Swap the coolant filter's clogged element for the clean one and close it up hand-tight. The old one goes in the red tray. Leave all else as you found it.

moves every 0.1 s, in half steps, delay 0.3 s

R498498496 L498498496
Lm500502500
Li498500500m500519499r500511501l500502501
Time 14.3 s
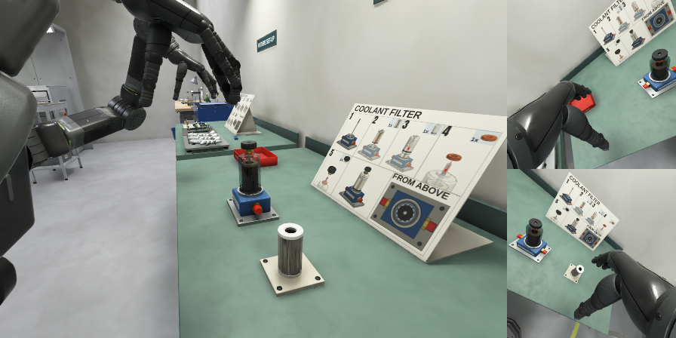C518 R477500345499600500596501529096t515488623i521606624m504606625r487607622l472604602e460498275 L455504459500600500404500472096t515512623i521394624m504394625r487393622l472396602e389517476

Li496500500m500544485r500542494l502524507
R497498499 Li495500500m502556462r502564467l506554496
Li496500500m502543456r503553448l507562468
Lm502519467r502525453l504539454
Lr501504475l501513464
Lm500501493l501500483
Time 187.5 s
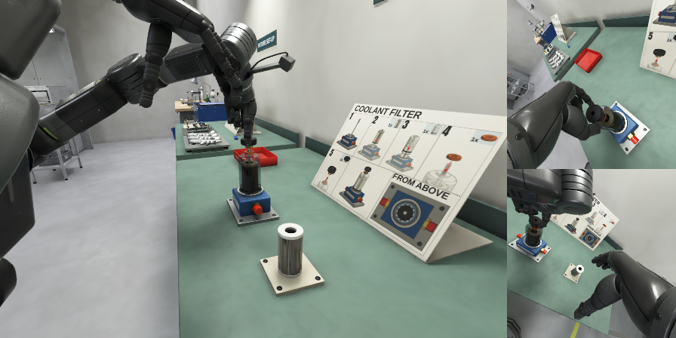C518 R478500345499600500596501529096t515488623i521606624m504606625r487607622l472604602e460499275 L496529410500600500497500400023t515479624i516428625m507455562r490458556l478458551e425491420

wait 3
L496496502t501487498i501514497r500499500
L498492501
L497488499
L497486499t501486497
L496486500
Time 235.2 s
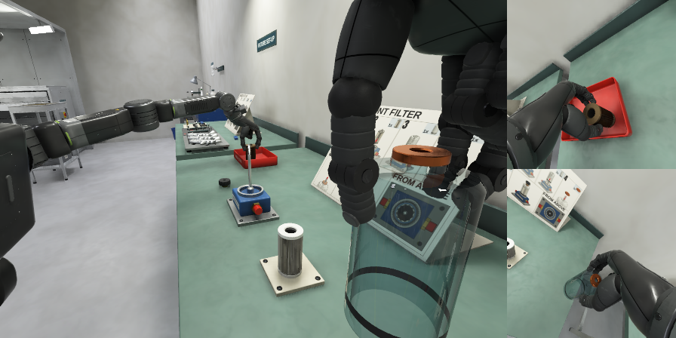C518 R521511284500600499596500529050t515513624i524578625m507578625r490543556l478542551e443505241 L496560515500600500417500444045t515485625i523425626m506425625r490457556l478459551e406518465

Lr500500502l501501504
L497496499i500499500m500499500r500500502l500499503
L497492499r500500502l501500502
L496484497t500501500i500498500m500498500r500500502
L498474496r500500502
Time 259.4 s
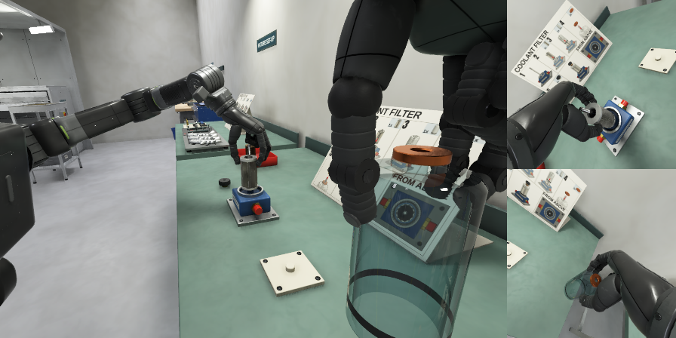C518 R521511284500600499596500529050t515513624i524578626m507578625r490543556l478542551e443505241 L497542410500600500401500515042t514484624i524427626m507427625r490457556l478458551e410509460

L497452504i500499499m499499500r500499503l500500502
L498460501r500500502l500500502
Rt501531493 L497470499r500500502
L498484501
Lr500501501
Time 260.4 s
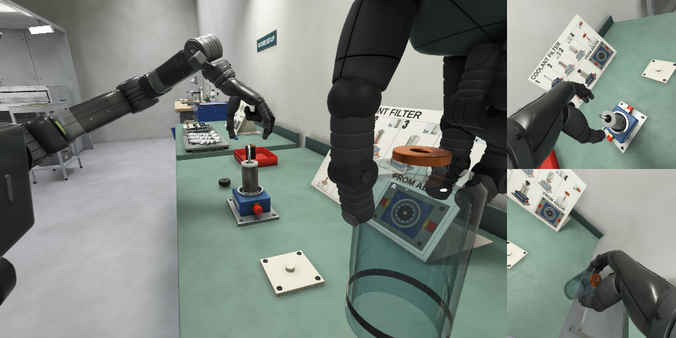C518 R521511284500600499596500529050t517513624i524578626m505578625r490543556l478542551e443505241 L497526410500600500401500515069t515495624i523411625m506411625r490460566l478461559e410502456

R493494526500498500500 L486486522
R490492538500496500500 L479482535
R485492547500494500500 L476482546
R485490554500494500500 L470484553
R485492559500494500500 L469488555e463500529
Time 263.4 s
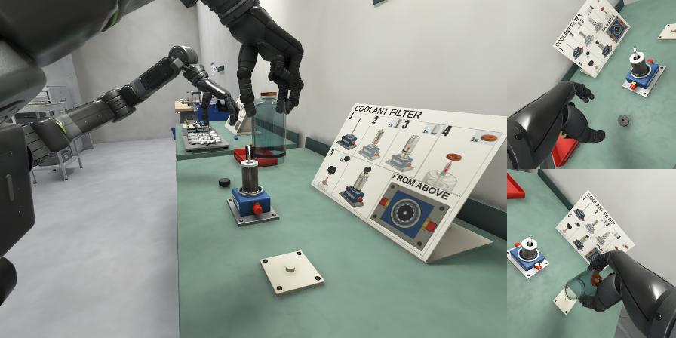C518 R506505360500600500584501555050t514513624i524577626m505578625r490543556l478542551e458492280 L473524458500600500401500515069t515495624i523411625m506411625r490460566l478461560e380510478

R486494558502492499500
R485496556502492499500
R485496556500492500500
R485496554500492500500
R485496556500492500500e491490554
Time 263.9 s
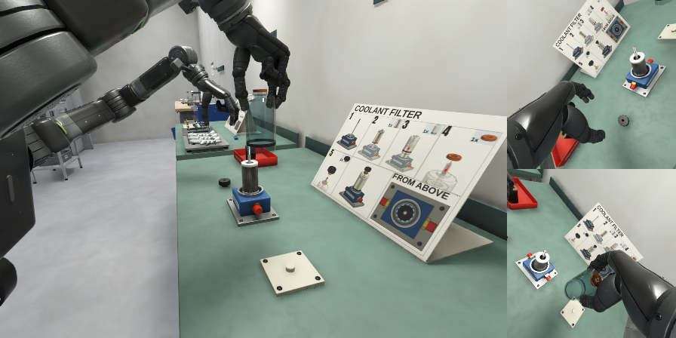C518 R503504375500600500580501560050t514513624i524577626m505578625r490543556l478542550e458490292 L473524458500600500401500515069t515495624i523411625m506411625r490460566l478461560e380511478

R488498557502492499500
R489496559502492499500
R487500560500492500500
R488500557500492500500
R489498555502490499500
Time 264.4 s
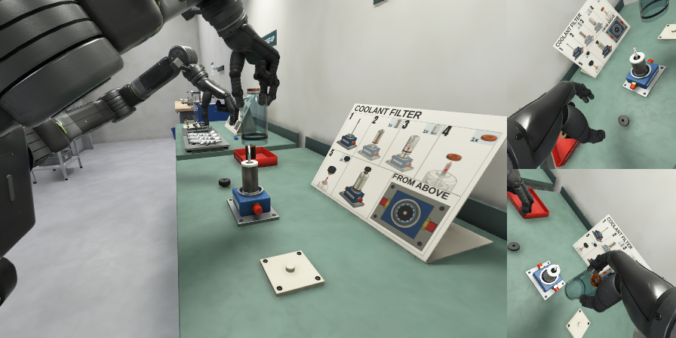C518 R500504390499600500576501566050t514513624i524577626m505578625r490543556l478542550e457488305 L473524458500600500401500515069t515495624i523411625m506411625r490460566l478461560e380510478

R491498549502492499500 L498496496
R488500544501492497500
R489500537
R491500527500496500500
R495498516
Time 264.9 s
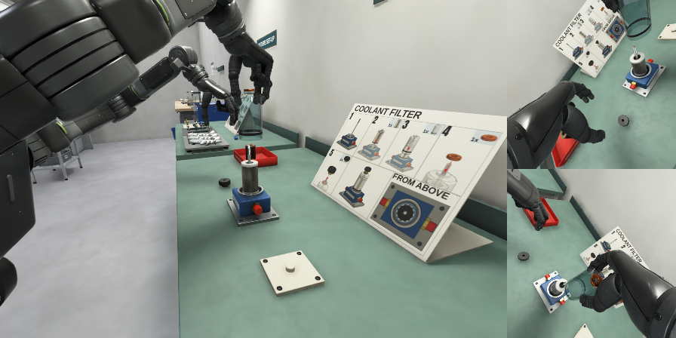C518 R498505405499600499571501571050t514513624i524577626m505578625r490543556l478542550e454489320 L473524458500600500401500515069t515495624i523411625m506411625r490460566l478461560e380510478

hold
hold
hold
hold
hold
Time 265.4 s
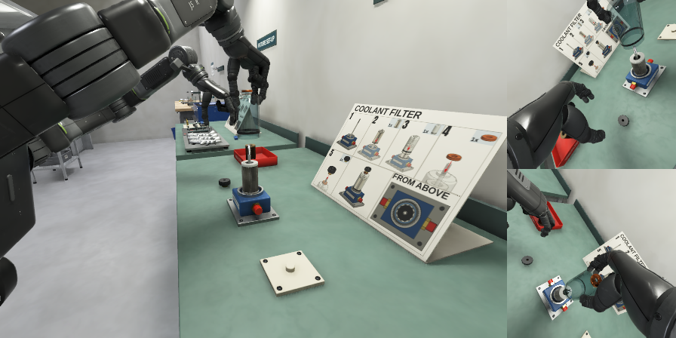C518 R496505411499600499569501573050t514513624i524577626m505578625r490543556l478542550e451490327 L473524458500600500401500515069t515495624i523411625m506411625r490460566l478461560e380510478

R497498495 L498498496
R498498492 L499498494
hold
hold
hold
R498502496
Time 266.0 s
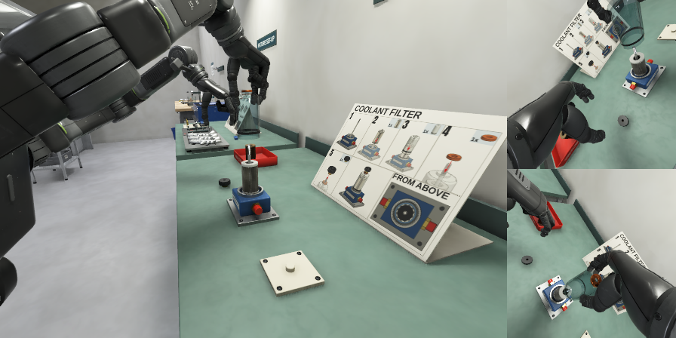C518 R496505410500600499569501573050t514513624i524577626m505578625r490543556l478542550e451490326 L473524458500600500401500515069t515495624i523411625m506411625r490460566l478461560e380510478

R496510497
R498518496
R497522499
R497526499502500499500e510508488
R496528497
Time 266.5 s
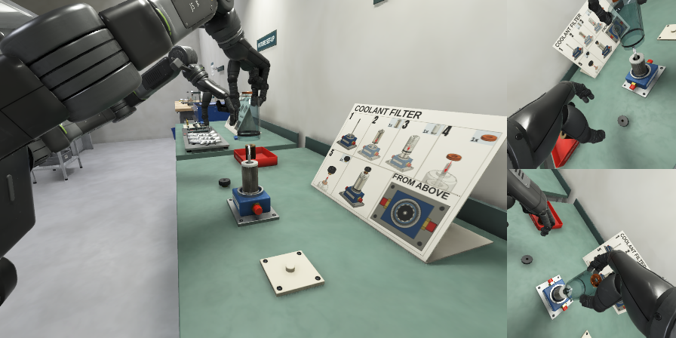C518 R496507410500600499569501573050t514513624i524577626m505578625r490543556l478542550e452490326 L473524458500600500401500515069t515495624i523411625m506411625r490460566l478461560e380510478

R497528495
R496528497
R498526496
R496524497502500499500
R498520496
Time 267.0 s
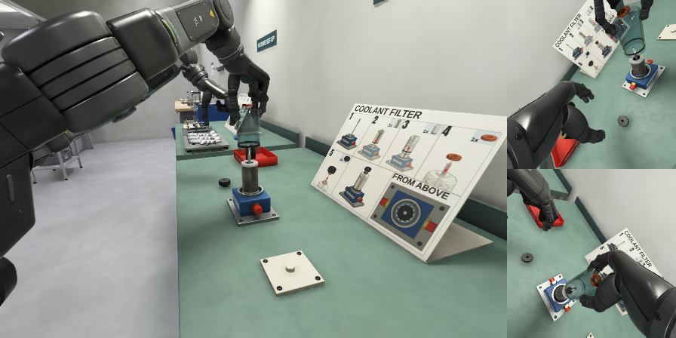C518 R496514410500600500569500573050t514513624i524577626m505578625r490543556l478542550e455493322 L473524457500600500401500515069t515495624i523411625m506411625r490460566l478461560e380510478

R498514496
R498506496
hold
hold
Rt503530494m501485496
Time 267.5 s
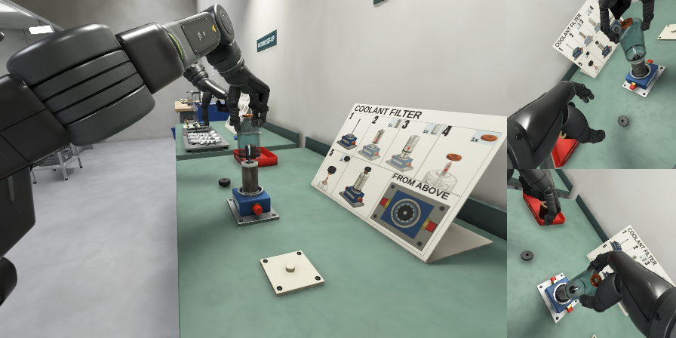C518 R496520410500600501569499573050t514513624i524577626m505578625r490543556l478542550e458496319 L473524457500600500401500515069t515495624i523411625m506411625r490460566l478461560e380510478

hold
R498500496
R498504496
R497508495
R498508496
R498508496
R498508496
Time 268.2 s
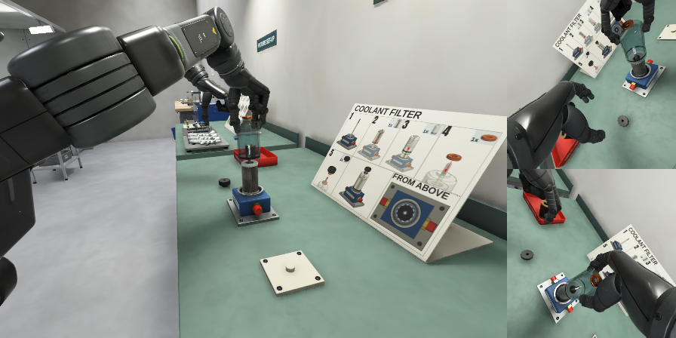C518 R496521410500600501569499573050t515513624i524577626m506578625r490543556l478542550e458496319 L473524458500600500401500515069t515495624i523411625m506411625r490460566l478461560e380510478

R498510496
R498510496
R498508496
R499506494
R499508494
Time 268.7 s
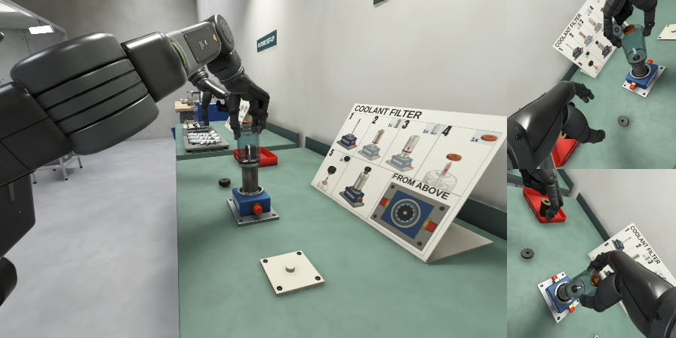C518 R496524410500600501569499573050t515513624i524577626m506578625r490543556l478542550e459498318 L473524457500600500401500515069t515495624i523411625m506411625r490460566l478461560e380510478

R500508496
R499508498
R499508498
R497510499
R498510496
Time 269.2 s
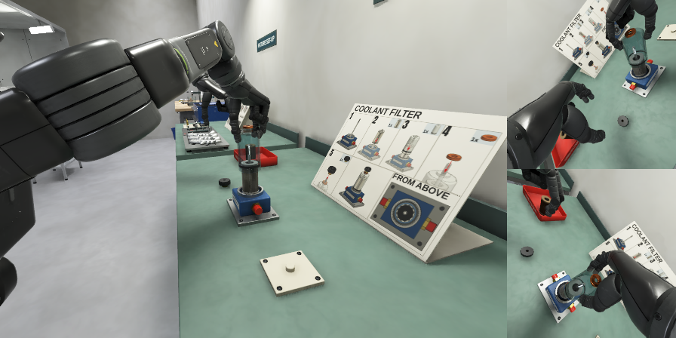C518 R496527410500600501569499573050t515513624i524577626m506578625r490543556l478542550e460499317 L473524457500600500401500515069t515495624i523411625m506411625r490460566l478461560e380510478

R498508496
R499508498
R497510499
R496510497e501502497
R498510496e500502496
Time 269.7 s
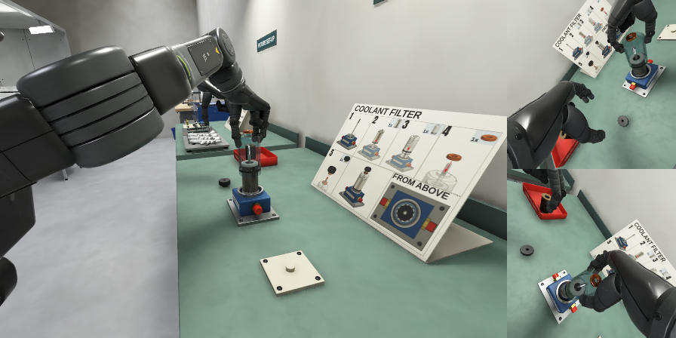C518 R496530410500600501569499573050t515513624i524577626m506578625r490543556l478542550e461501316 L473524457500600500401500515069t515495624i523411625m506411625r490460566l478461560e380510478

R498508496e501502502
R497506499
hold
hold
R498498496
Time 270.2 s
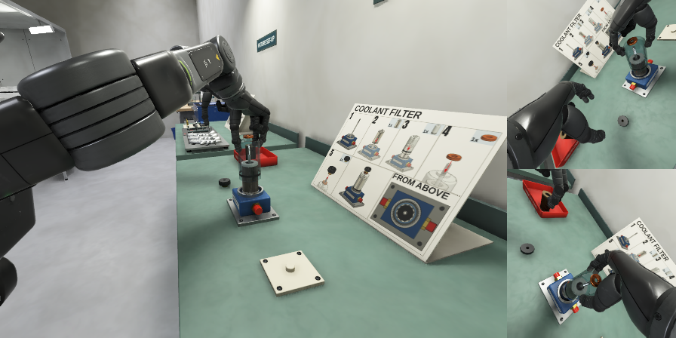C518 R496533410500600501569499573050t515513624i524577626m506578625r490543556l478542551e461502316 L473524457500600500401500515069t515495624i523411625m506411625r490460566l478461560e380510478

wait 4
R498500496
R498502496
R498504496
R498502496
R498504496
